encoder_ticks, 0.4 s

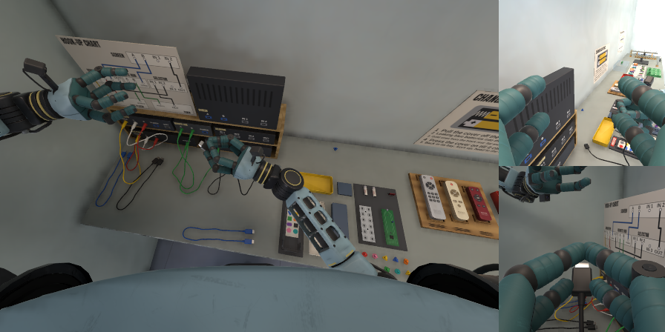R joints -4 7 -31 99 111 -36 -13, 427 101 1171, 40 89 21, 91 -41 -1, 0, tips 19 -3 130, 19 7 131, -19 14 130, -19 -15 131. L joints 122 80 -146 94 -164 -65 -27, 479 271 1306, 29 -96 0, -96 -29 0, 59, tips 19 38 131, 19 -38 131, -19 -38 131, -19 38 131. Torso joints 928. Base. Head 0 60. Camera 120 3 1611, 49 0 -87, 0 -100 0
2005,2127,1698,3178,3315,1643,1906,0,19,-3,130,19,7,131,-19,14,130,-19,-15,131,3440,2962,389,3120,178,1303,1743,59,19,38,131,19,-38,131,-19,-38,131,-19,38,131,928,0,0,2048,2049,2734

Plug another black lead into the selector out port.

1929,2269,1748,3319,3366,1536,1961,0,19,18,116,19,-26,106,-19,-20,109,-19,20,109,3439,2961,389,3119,179,1302,1743,60,19,37,131,19,-38,131,-19,-38,131,-19,37,131,928,0,0,2048,2048,2734
